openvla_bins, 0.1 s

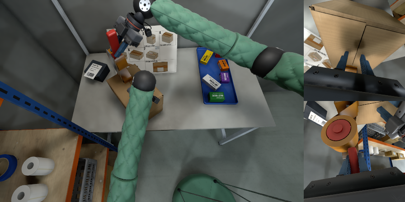R -150 -203 607, -62 63 47, 60 77 -24, 22. L -69 -51 740, -19 8 98, -82 54 -21, 36. Base. Camera 845, -6 -44 -90

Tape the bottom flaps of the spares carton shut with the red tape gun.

132 133 125 130 127 129 1 128 128 128 128 128 128 83 128 128 128
